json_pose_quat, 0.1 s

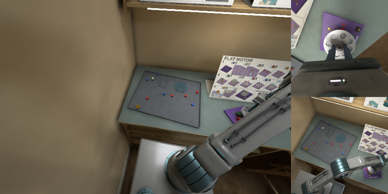R 428 -421 99, 0 0 -100, -72 -70 0, 25. Base. Camera -4 163 683, 59 11 -80, 18 -98 0
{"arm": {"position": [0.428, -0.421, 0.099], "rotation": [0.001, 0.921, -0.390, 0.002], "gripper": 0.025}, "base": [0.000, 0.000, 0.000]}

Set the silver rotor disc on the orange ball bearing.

{"arm": {"position": [0.428, -0.421, 0.093], "gripper": 0.017}}
